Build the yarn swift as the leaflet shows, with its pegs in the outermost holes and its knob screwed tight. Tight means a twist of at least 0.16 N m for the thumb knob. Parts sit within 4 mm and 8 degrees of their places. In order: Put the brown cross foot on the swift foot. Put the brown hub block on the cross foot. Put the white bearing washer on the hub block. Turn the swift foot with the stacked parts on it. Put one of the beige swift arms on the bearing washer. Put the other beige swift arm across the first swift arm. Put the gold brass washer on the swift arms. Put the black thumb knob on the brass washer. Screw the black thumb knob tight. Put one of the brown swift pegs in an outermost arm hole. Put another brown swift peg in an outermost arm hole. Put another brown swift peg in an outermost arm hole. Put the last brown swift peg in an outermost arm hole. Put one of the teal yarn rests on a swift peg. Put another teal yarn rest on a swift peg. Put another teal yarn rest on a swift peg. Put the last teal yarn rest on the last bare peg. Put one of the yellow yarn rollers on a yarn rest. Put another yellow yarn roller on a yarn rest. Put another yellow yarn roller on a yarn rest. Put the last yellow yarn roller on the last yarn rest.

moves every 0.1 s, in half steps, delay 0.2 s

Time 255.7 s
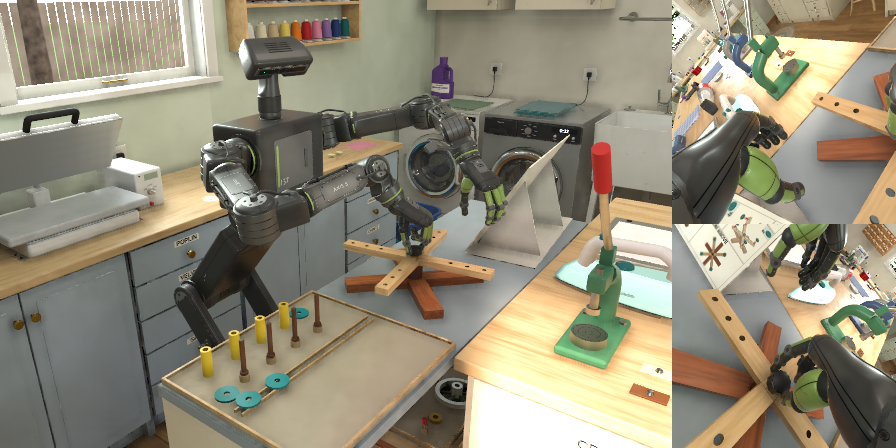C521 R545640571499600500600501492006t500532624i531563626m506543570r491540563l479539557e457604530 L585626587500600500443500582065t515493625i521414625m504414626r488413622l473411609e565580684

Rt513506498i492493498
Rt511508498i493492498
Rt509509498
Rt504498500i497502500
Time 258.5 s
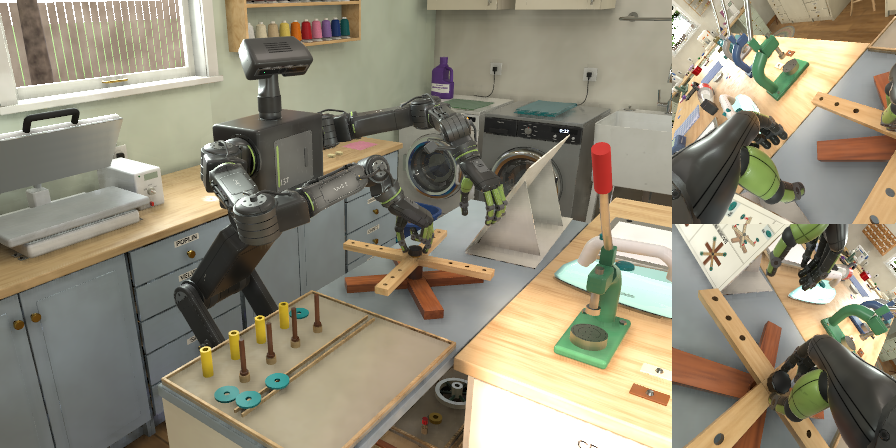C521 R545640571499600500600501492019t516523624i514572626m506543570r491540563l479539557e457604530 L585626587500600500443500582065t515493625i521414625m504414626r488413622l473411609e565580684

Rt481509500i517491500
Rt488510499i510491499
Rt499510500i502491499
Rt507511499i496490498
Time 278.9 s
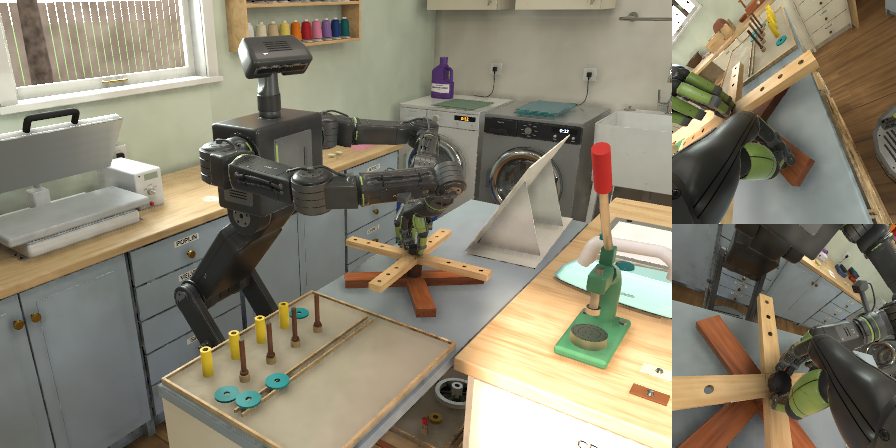C521 R545641573500600499458501591029t515525625i524568626m506569626r490540566l479539559e486597551 L543656609500600500542500591000t515442617i520459622m506457621r488449622l472447610e566601704

Rt502522494i498487497m499493497r500501498l500501498
Rt502527491i498485496m499490495r500500497l501500497
Rl501500497
Ri498485496m500489496r500500497l501500498
Rr500500497l500500498
R498498500500502500500l500500498
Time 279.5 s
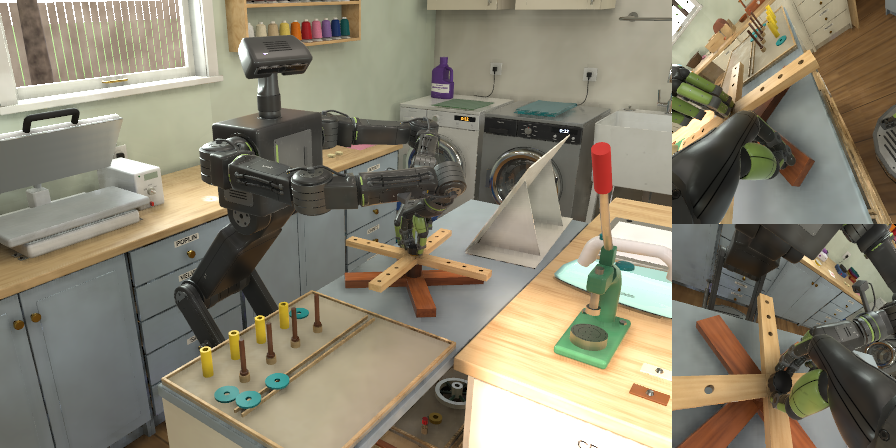C521 R545641572500600499458501591025t514527624i524567626m506567625r490540563l479539556e486597551 L543656609500600500542500591000t515442617i520459621m506457621r488449622l472447610e566601704

R498498500500506500500t503525492r500500497l500500498
R498498500500508500500
R498498500500512500500r500501497l500501498
R498498500500514498500
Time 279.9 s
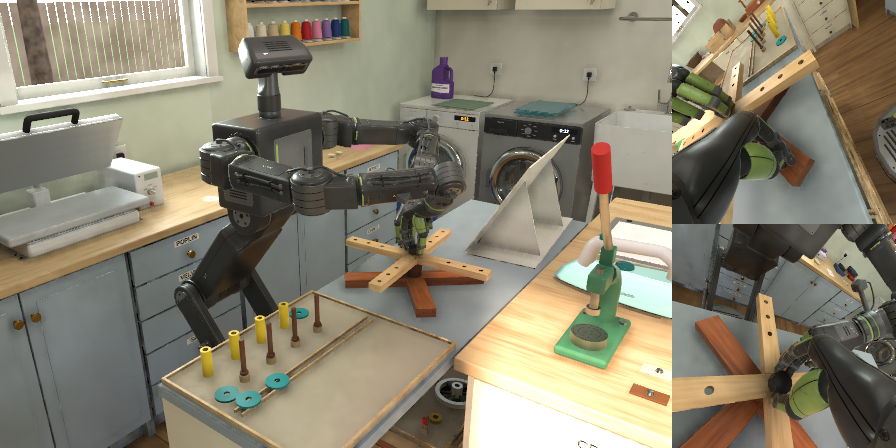C521 R545641572500600499460501592025t514527624i525567626m506567625r491540560l479539554e485597550 L543656609500600500542500591000t515442617i520459621m506457621r488449622l472447610e566601704

R498498502500514498500t505528490i497484495m500487495r499501498
R500498500500516500500t507531488i497482494m499485494r499501499l500501499
R500498500500516500500t508534486i496481493m499484493
R500498502500514500500r500502499l500501499
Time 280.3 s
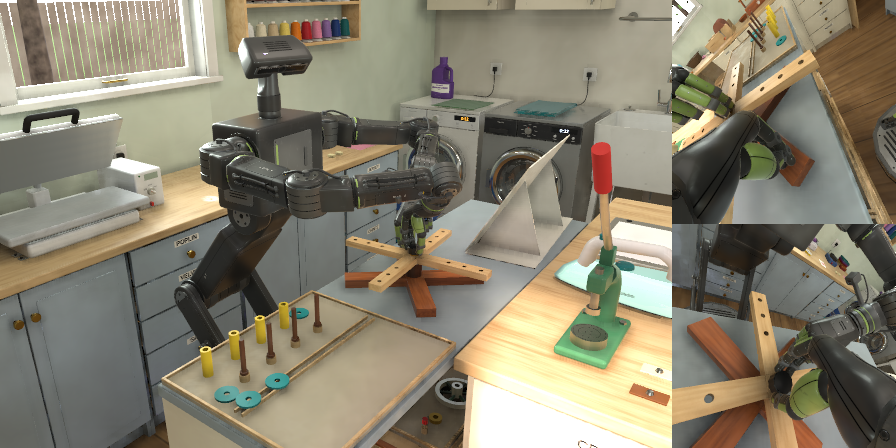C521 R545641573500600499469501595025t512527624i525566626m506568625r490541557l479540552e483597548 L543656609500600500542500591000t515442617i520459621m506457621r488449622l472447610e566601704

R500498502500510500500t510534486 L501510504
R500498502500508498500l500501500
R500498500500498500500
hold
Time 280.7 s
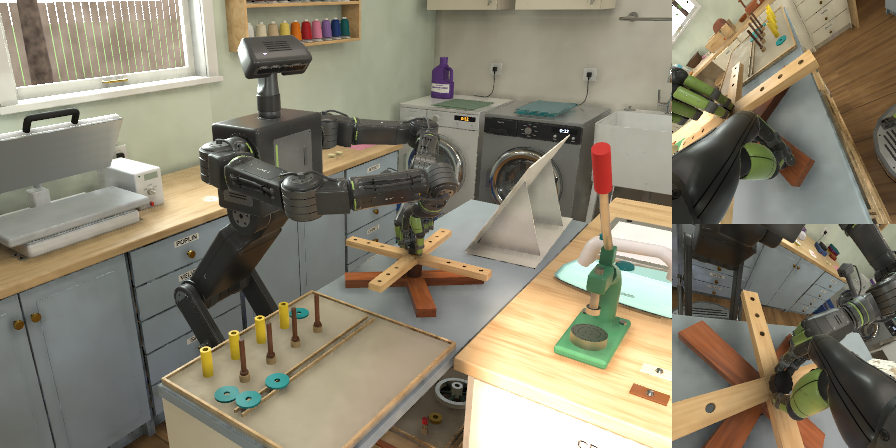C521 R545641572500600499478501598024t510527624i524566626m506568625r490543556l478541551e481598546 L543656609500600500542500591000t515442617i520459621m506457621r488449622l472447610e566601704

R500498502t512534486m499483493
hold
hold
Rt506518495i498490497m500491497
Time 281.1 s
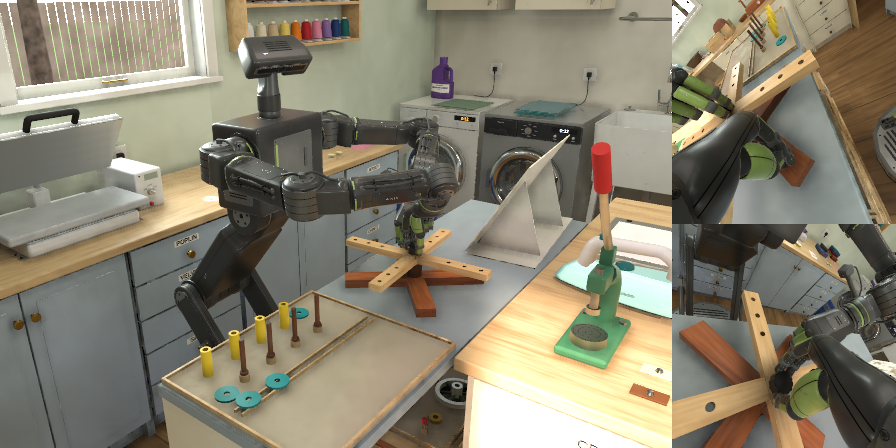C521 R545641572499600499477501597024t511527624i524566626m505568625r490543556l478542551e481598546 L543656609500600500542500591000t515442617i520459621m506457621r488449622l472447610e566601704

Rt499500500i500499500m501500500
Rt500498500i500502500m500502500
Rt500497500i500504500m500504500
Rt502490500i500510500m500510500r500499502l500499502
Rt504490500i499510500r500498506l500498505
Rt503494500i499506500m500503500r500497507l501497506
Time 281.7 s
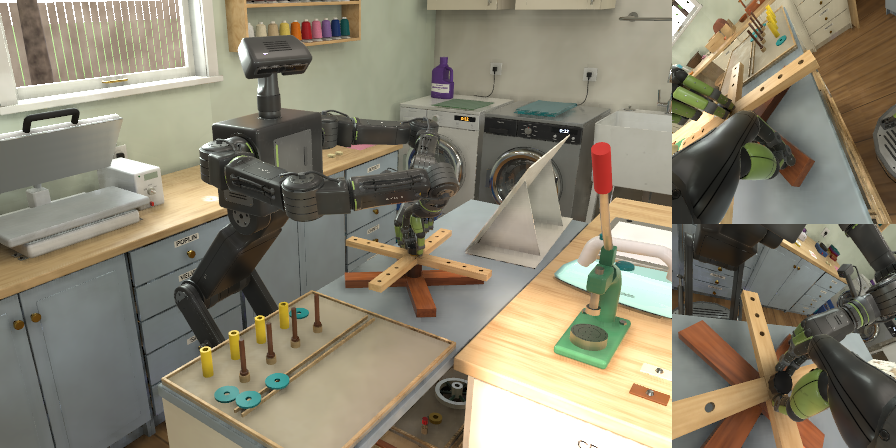C521 R545641573500600499477501597031t511524624i524569626m506571625r490543556l478542551e481598546 L543656609500600500542500591000t515442617i520459621m506457621r488449622l472447610e566601704

Rt502500500i499501500r500498506l501498505
Rr500499504l500499503
Rt501501500m501499500r500500503l500500502
hold
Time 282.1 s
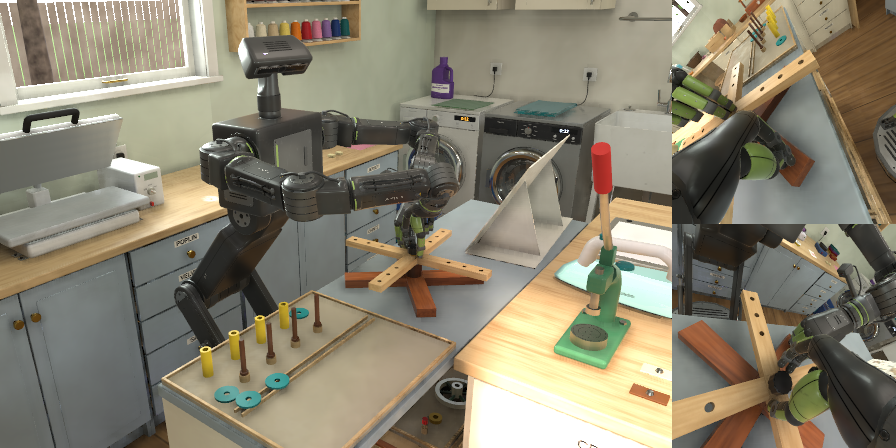C521 R545641573500600499477501597045t514516624i523577626m506576625r490540564l479539558e481598546 L543656609500600500542500591000t515442617i520459621m506457621r488449622l472447610e566601704

hold
R498492500
R498482500
R498470502
R496462503
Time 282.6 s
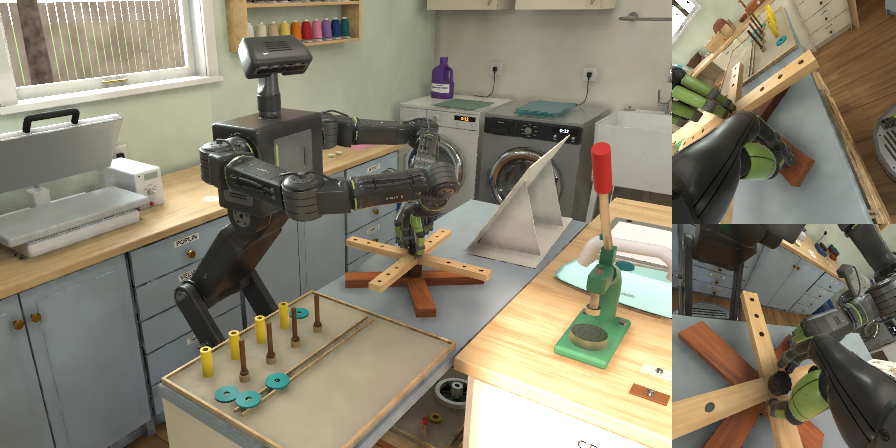C521 R545640572499600499477501597044t515517624i523577626m507576625r490540566l479539559e481598546 L543656609500600500542500591000t515442617i520459621m506457621r488449622l472447610e566601704

R491460495500506500500
R484466486500516500500
R477480479500524500500
R472492476500528500500
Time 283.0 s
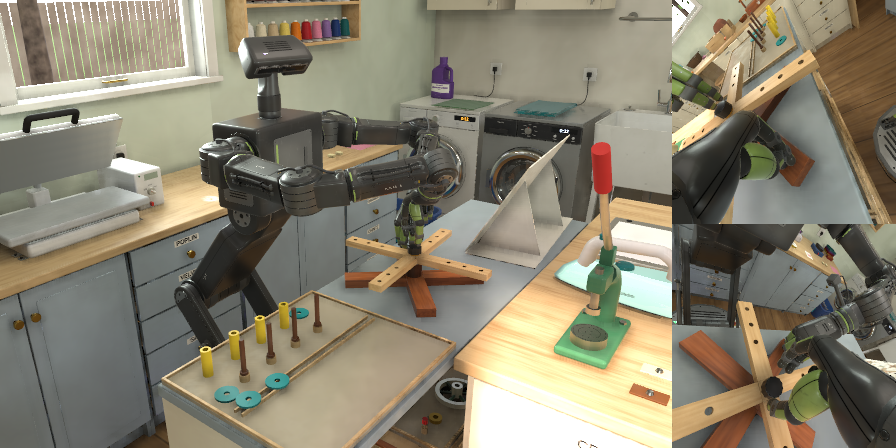C521 R544632572500600499481501598044t515517624i523577626m507576625r490540566l479539559e480595545 L543656609500600500542500591000t515442617i520459621m506457621r488449622l472447610e566601704

R472498474500528500500e450500461
R474498474500528500500
R474496476500528500500
R472496476500528500500
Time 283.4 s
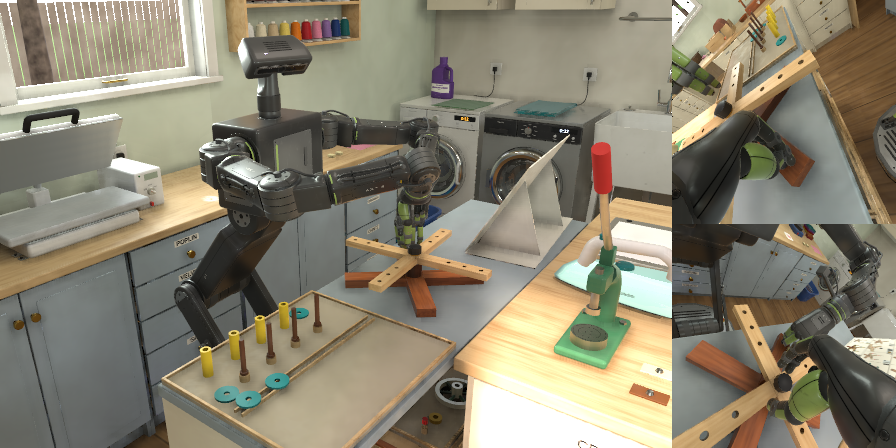C521 R539631567499600499499501600044t515517624i523577626m507576625r490540566l479539559e471595537 L543656609500600500542500591000t515442617i520459621m506457621r488449622l472447610e566601704

R472496474502530500500
R474498474502530500500
R474498474500528500500
R472496476500528500500
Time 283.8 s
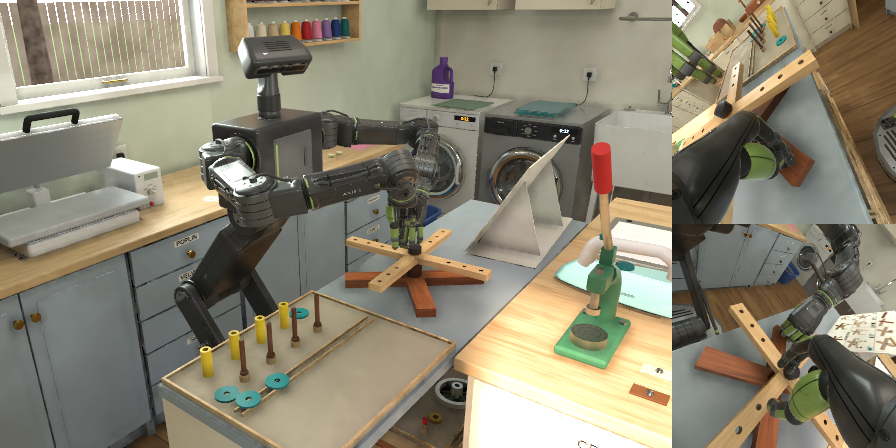C521 R533630561499600499521501598044t515517624i523577626m507576625r490540566l479539559e459595530 L543656609500600500542500591000t515442617i520459621m506457621r488449622l472447610e566601704

R472496476500528500500
R472498474500528500500e447492484
R474498474500528500500
R474496476500530500500
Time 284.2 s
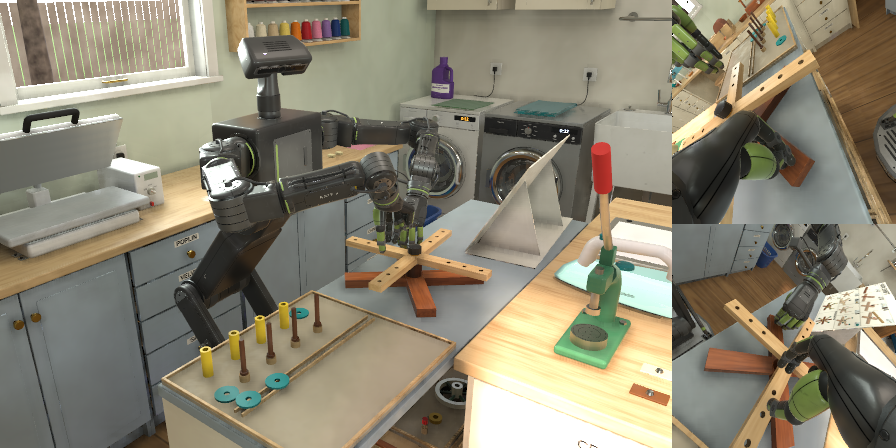C521 R526630555499600500545501589044t515517624i523577626m507576625r490540566l479539559e448596526 L543657609500600500542500591000t515442617i520459621m506457621r488450622l472447610e566601704

R472496476500530500500
R472494474500528500500
R474496474500528500500
R476496475500528500500
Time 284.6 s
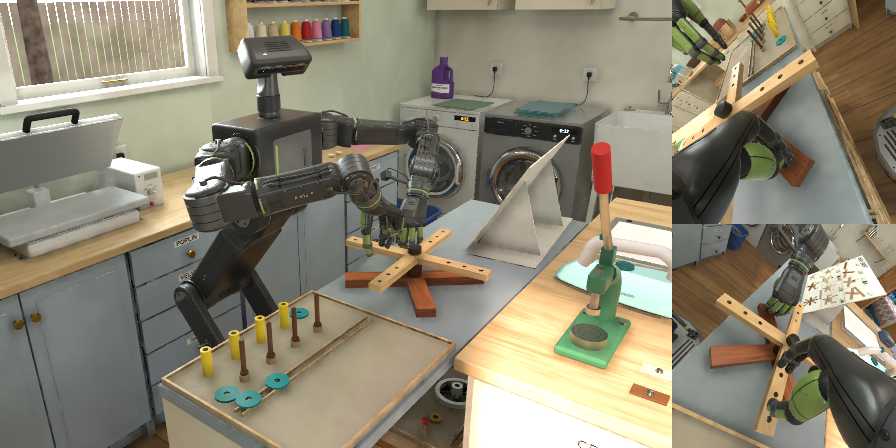C521 R520629549499600500564500577044t515517624i523577626m507576625r490540566l479539559e436595524 L543657609500600500542500591000t515442617i520459621m506457621r488450621l472447610e566601704

R474498476498528500500
R474498476498528500500
R474498476500528500500
R474496474500528500500
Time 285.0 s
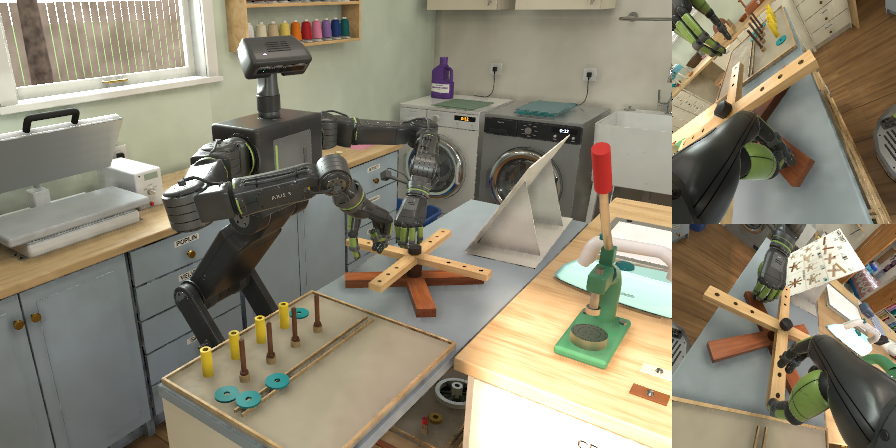C521 R515629543499600500577501563044t515517624i523577626m507576625r490540566l479539559e425594523 L543657609500600500542500591000t515442617i520459621m506457621r488450621l472447610e566601704

R472496474500528500500
R469496472500528500500
R469496472500526500500
R469496470500526500500
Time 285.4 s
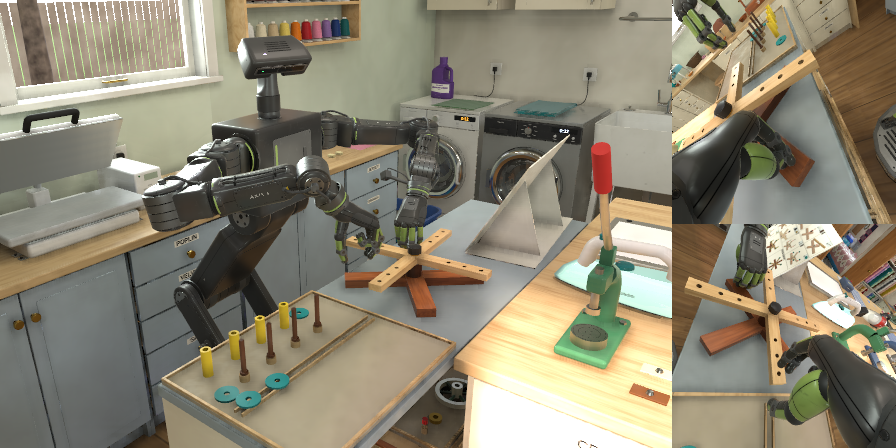C521 R508629536499600500590501543044t515517624i523577626m507576625r490540566l479539559e415594524 L543657609500600500541500591000t515442617i520459621m506457621r488450621l472447610e566601704

R467498467498524500500
R462498465498524500500
R462498465500524500500
R462500465500522500500
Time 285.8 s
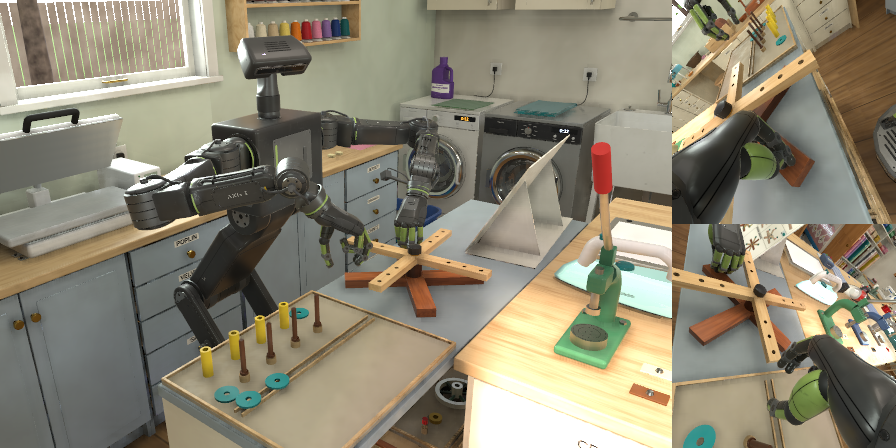C521 R500629529500600500597501524044t515517624i523577626m507576625r490540566l479539559e406594525 L543657609500600500541500591000t515442617i520459621m506457621r488450621l472447610e566601704

R462500463500522500500
R462500465500522500500
R465514469500518500500
R472532476498516500500
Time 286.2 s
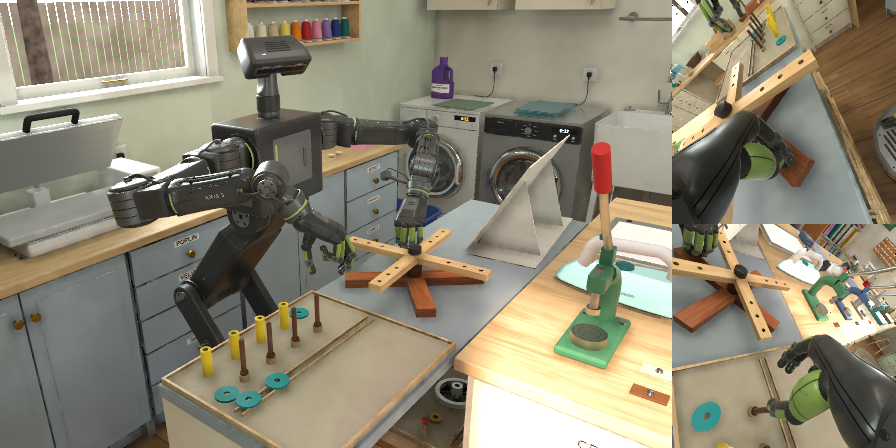C521 R492629520500600500600500506044t515517624i523577626m507576625r490540566l479539559e397594528 L543657609500600500541500591000t515442617i520459621m506457621r488450621l472447610e566601704

R486550488
R496562499
R498566502
R496560501500500500500
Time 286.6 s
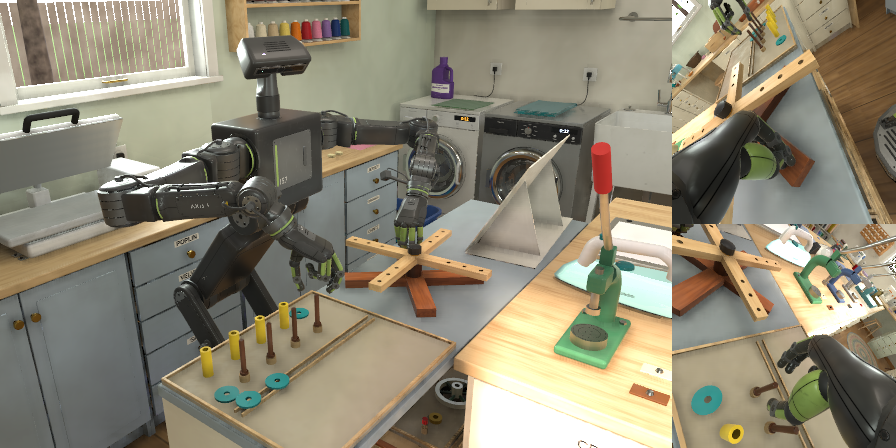C521 R487638516500600500600500497044t515517624i523577626m507576625r490540566l479539559e390595531 L543657609500600500542500591000t515442617i520459621m506457621r488450621l472447610e566601704

R496550501
R500538502
R503524504
R500512502
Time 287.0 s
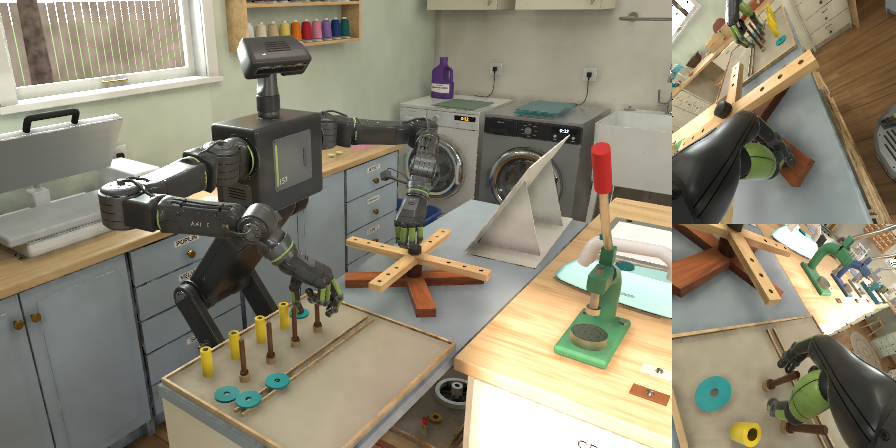C521 R486651515500600500600500497044t515517624i523577626m507576625r490540566l479539559e390596532 L543657609500600500542500591000t515442617i520459621m506457621r488450621l472447610e566601704

R500504502
hold
hold
R500498502
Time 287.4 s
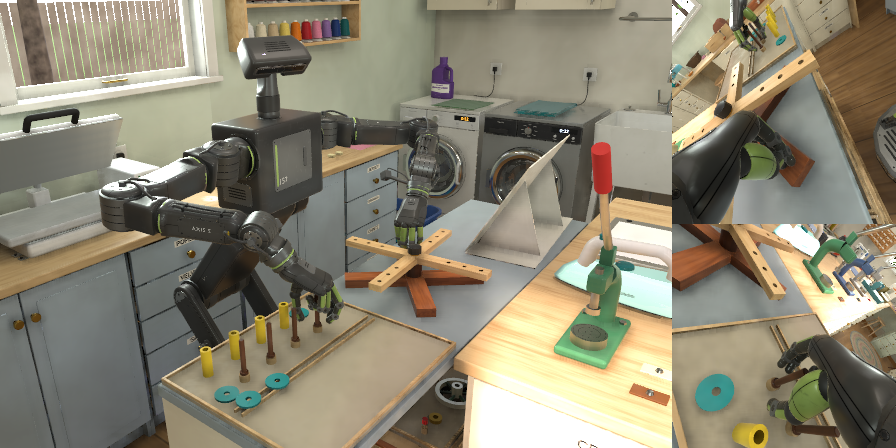C521 R486654515500600500600500497044t515517624i523577626m507576625r490540566l479539559e390597531 L543657609500600500542500591000t515442617i520459621m506457621r488450621l472447610e566601704

hold
hold
hold
R503498504
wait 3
Rt500505500i500494500m500495500
hold
Rt500505500i500493500m500495500
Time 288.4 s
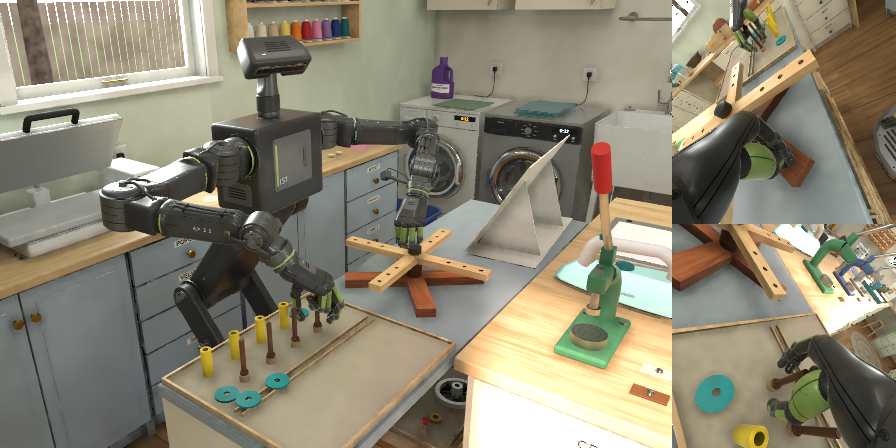C521 R487654516500600500600500497044t515517624i523576626m507576625r490540566l479539559e390597531 L543657609500600500542500591000t515442617i520459621m506457621r488450621l472447610e566601704

Rt500504500i500493500m500495500
Rt500504500i500493500m500495500
Rt500504500i500493500m500494500
Rt500505500i500493499m500494500
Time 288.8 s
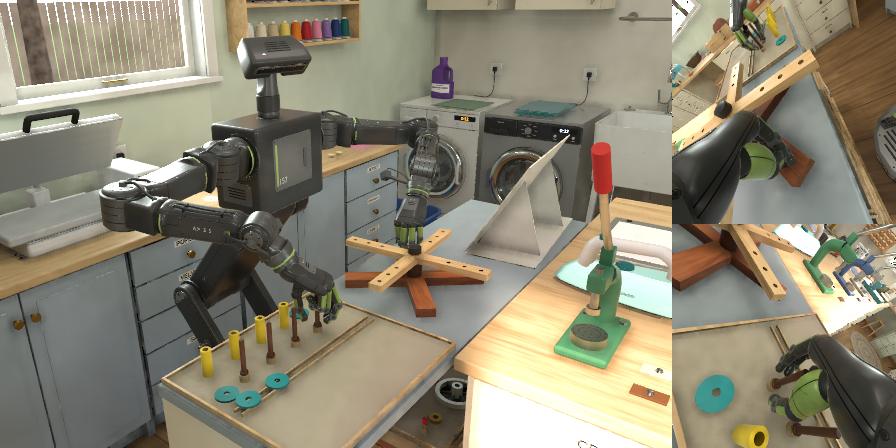C521 R487654516500600500600500497029t515523624i523567626m507569626r490540566l479539559e390597531 L543657609500600500542500591000t515442617i520459621m506457621r488450621l472447610e566601704

Rt500505500i500493499m500494500
Rt500505500i500494500m500494500
Rt500505500i500495500m500494500
Rt500505500i500495500m500494500
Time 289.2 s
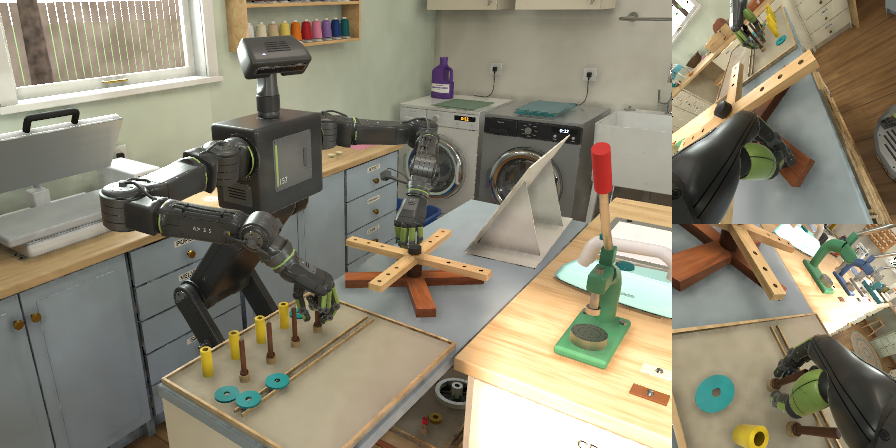C521 R487654516500600500600500497016t515529625i523558625m507561626r490540566l479539559e390597531 L543657609500600500542500591000t515442617i520459621m506457621r488450621l472447610e566601704

Rt500505500i500494500m500494500
Rt500505500m500499500
Rt500506500
Rt500502500i500496499m499497499
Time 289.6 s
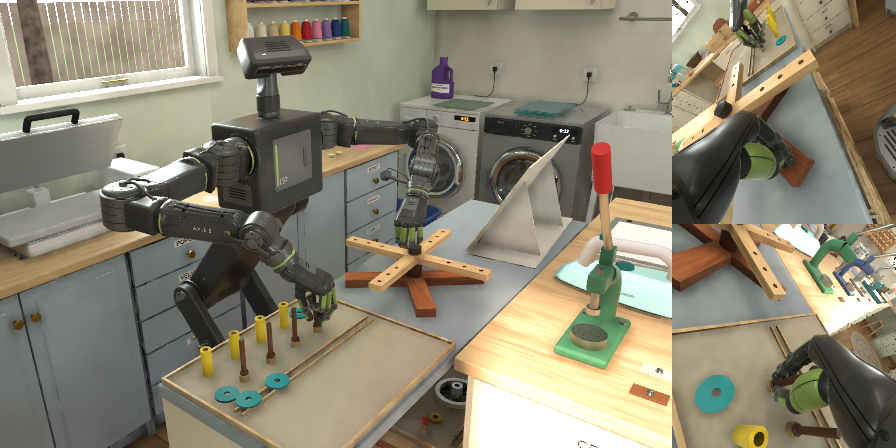C521 R487654516500600500600500497004t515535625i524553626m507555626r490540566l479539559e390597531 L543657609500600500542500591000t515442617i520459621m506457621r488450621l472447610e566601704

Rt500505498i499495498m499493498r500500499
Rt501508497i499495498m499492497r500500497l500500498
hold
Rt501509497m500493497r500500497l501500497
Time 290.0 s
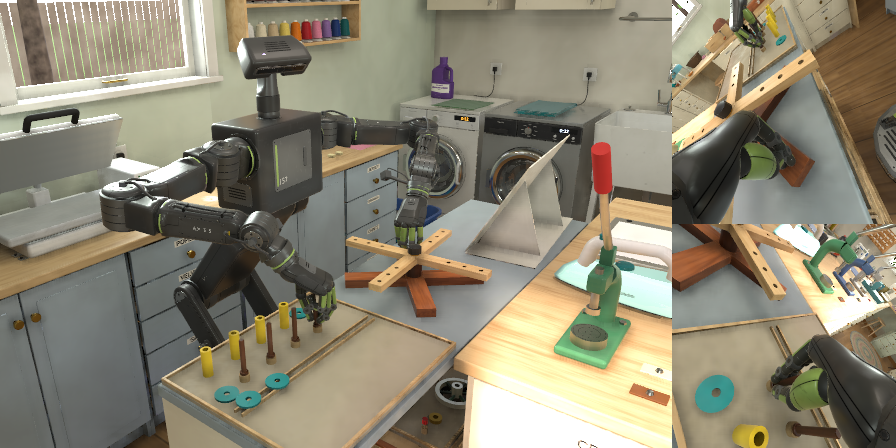C521 R487654516500600500600500497001t515536625i524550625m506555626r490540566l479539559e390597531 L543657609500600500542500591000t515442617i520459621m506457621r488450621l472447610e566601704

Rm500493497r500500497
Rt500508498l501501498
R501496504t500508497i499497499m500492496r500500497l500500498
R500492502t499507498i499498500l500500498
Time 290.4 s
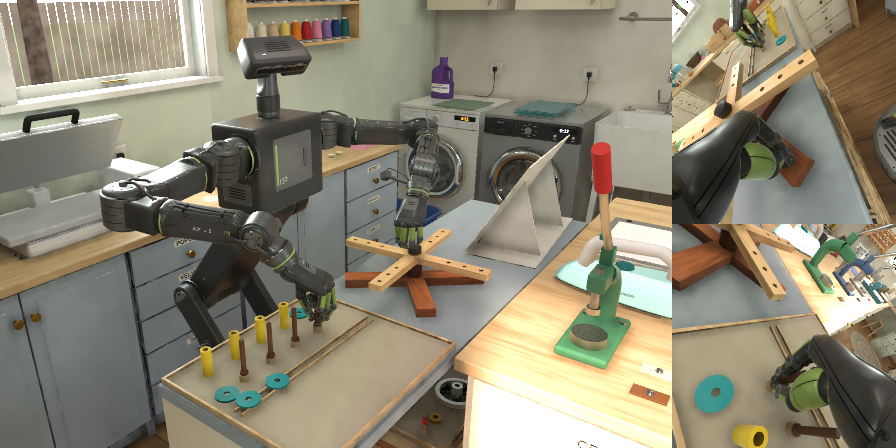C521 R487654515500600500600500497000t516538624i524548625m506554626r490540561l480539556e390597531 L543657609500600500542500591000t515442617i520459621m506457621r488450621l472447610e566601704

R500488502t499508498m500493497r500501497l500500498
R501484504t500504499i499497499m499496499l500501498 L501510506t505485490
R501482504t501505498m500499500 Lt505487491
R501480504t501506498i499497499m500498499r500501499
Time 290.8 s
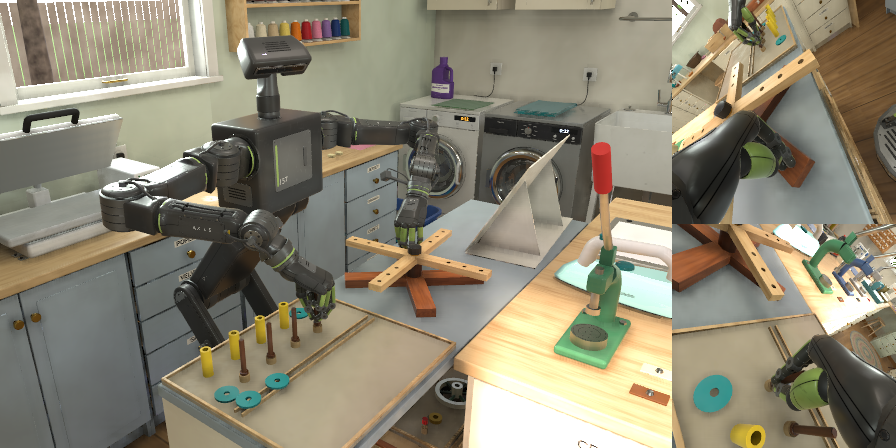C521 R487653515500600500600500497000t515540624i523547625m506550624r490541558l479539553e390597531 L543657609501600500542500591000t515435613i520461620m505459620r488450621l472447610e566601704

R501478504i499497499r500501499l500501499
R501478504t501506498m500497498
R500480502r500501499 L501512506
R500482502i499497499l499501499
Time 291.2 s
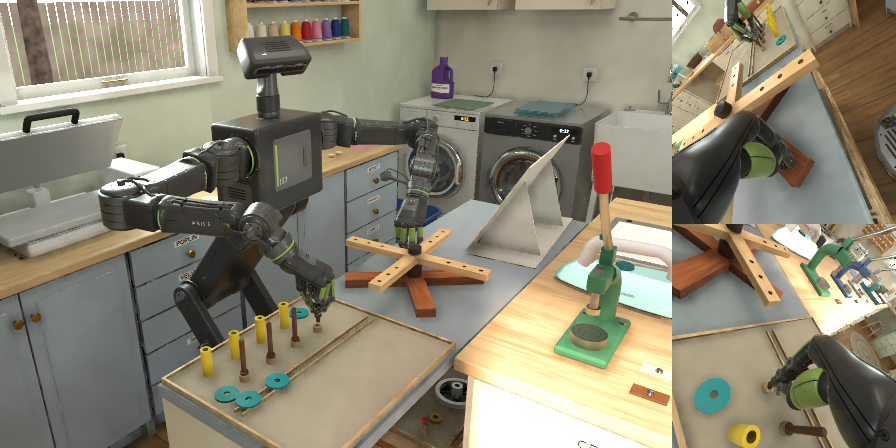C521 R487649516500600500600500497000t515542623i523547624m506549624r490542557l479540552e390596532 L543657609501600500542500591000t515435613i520461620m505459620r488450621l472447610e566601704

R502486502i499496499
hold
Rt501505498
R500498502m499497499
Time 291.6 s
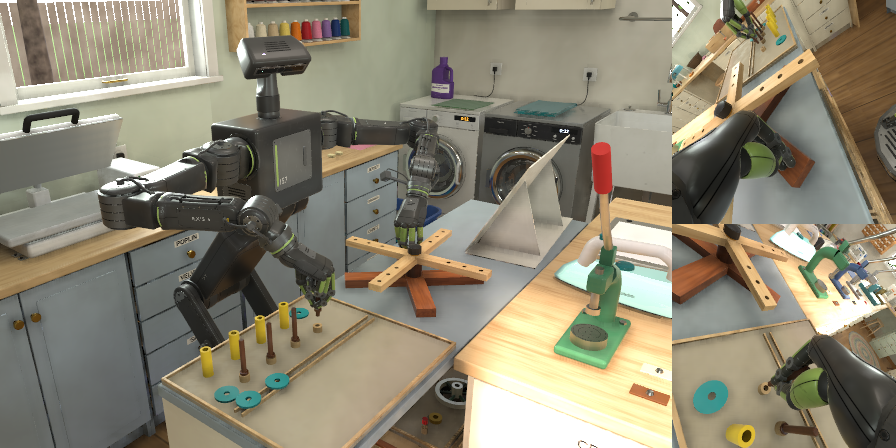C521 R487645516500600500600500497000t515543623i523546624m506549624r490543556l478542551e390596531 L543657609501600499542500591000t515435613i520462620m505459620r488451621l472447610e566601704

Rt501505498
hold
Rt501505498i499499499
hold
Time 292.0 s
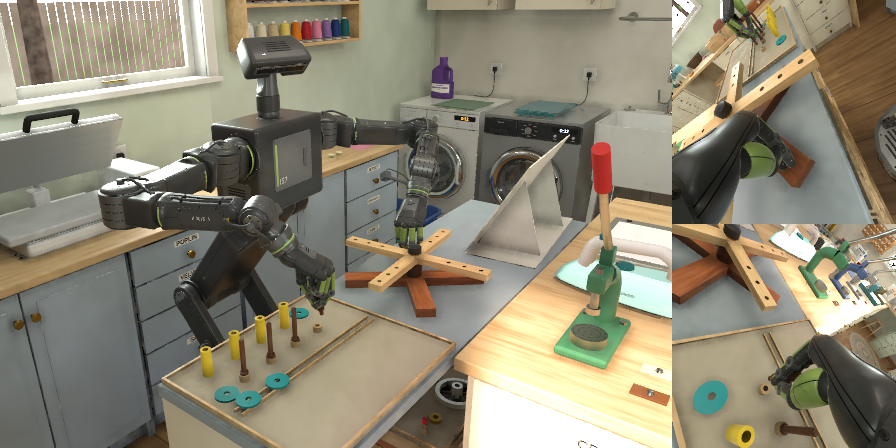C521 R487645516500600500600500497000t515544622i523546624m506547624r490543556l478542551e390596531 L543657609501600499542500591000t515435613i520462620m505459620r488451621l472447610e566601704

hold
hold
hold
hold
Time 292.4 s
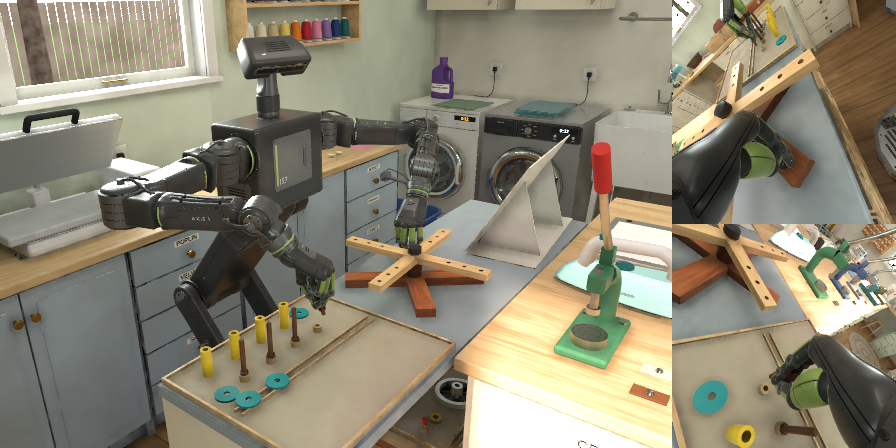C521 R487645516500600500600500497000t515545622i523547624m506547624r490543556l478542551e390596531 L543657609501600499542500591000t515435613i520462620m505459620r488451621l472447610e566601704

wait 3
R499502504493500507500
R497508505486500514500
R499508504484500517500e517496491
R499508504484500517500
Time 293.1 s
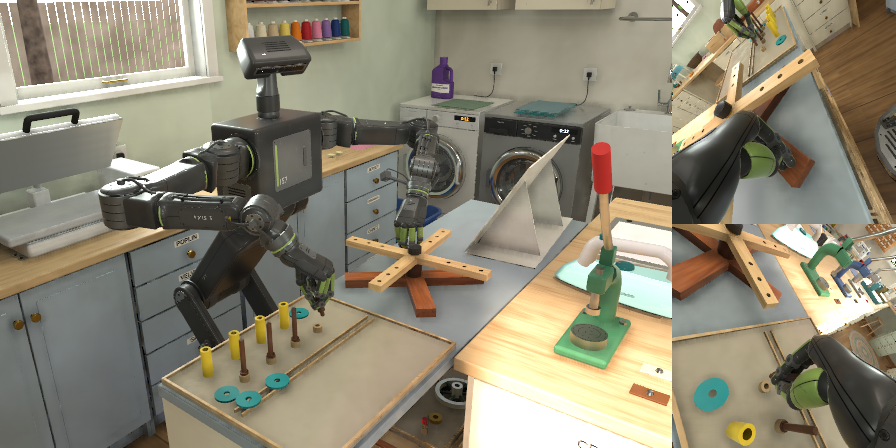C521 R486646516496600496600504497000t515545622i523547624m506547624r490543556l478542551e390596531 L543657609501600500542500591000t515435613i520462620m505459620r488451621l472447610e566601704

R499510504484500517500
R496510503484500517500
R498502502489500510500
R500498502
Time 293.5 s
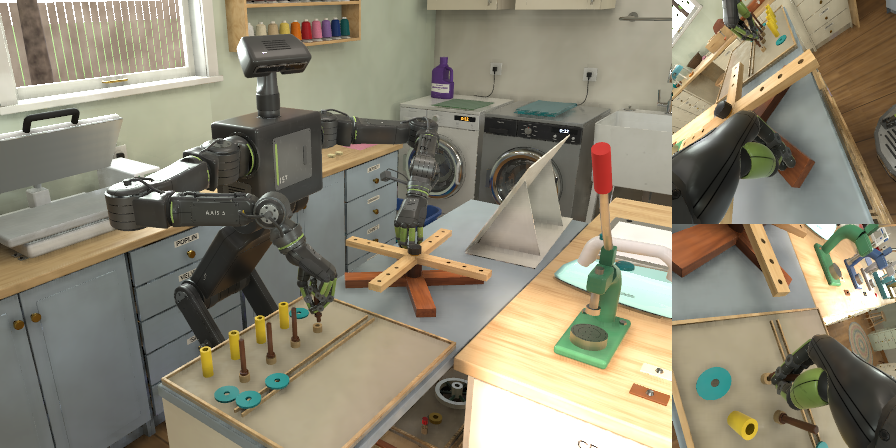C521 R485649515483597485599516496000t515545622i523547624m506547624r490543556l478542551e394596529 L543657609501600499542500591000t515435613i520462620m505459620r488451621l472447610e566600704

hold
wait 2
R501502504
R501504504
R502504502
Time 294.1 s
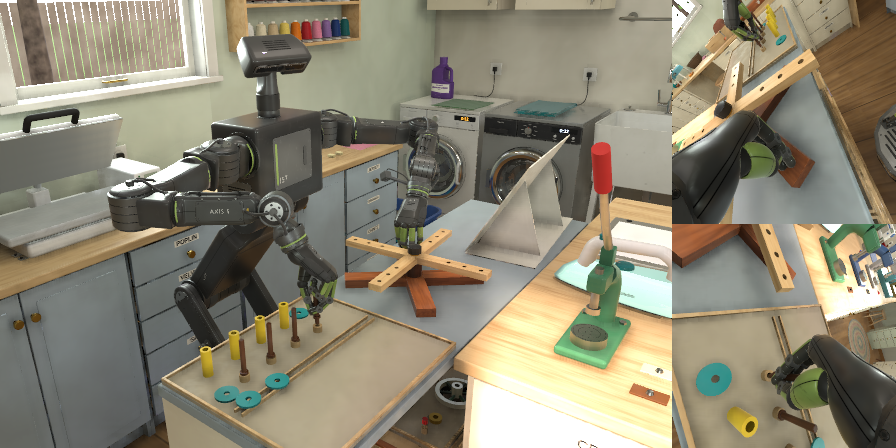C521 R485649515481596482598518495000t515545622i523547624m506547624r490543556l478542551e396596529 L543657609501600499542500591000t515435613i520462620m505459620r488451621l472447610e566601704

R502504502
R500506502
R501504504
R500504502
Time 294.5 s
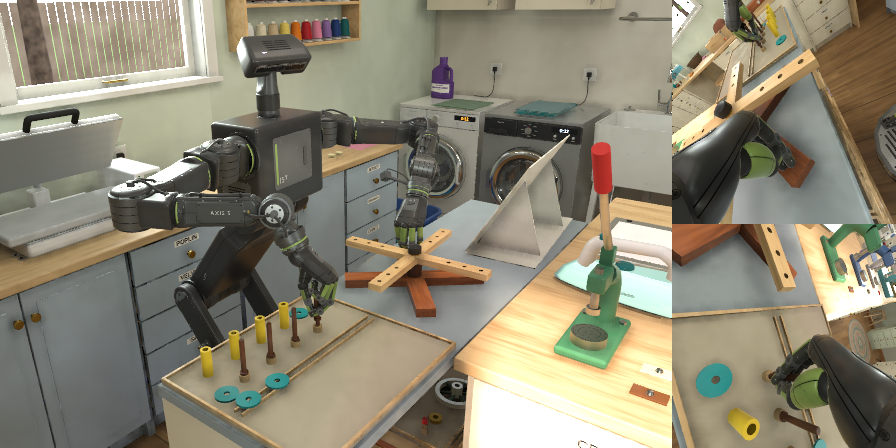C521 R485650515481596482598518495000t515545622i523547624m506547624r490543556l478542551e396596529 L543657609501600499542500591000t515435613i520462620m505459620r488451621l472447610e566601704

R500506502
R500506502
R500506502
R500504502
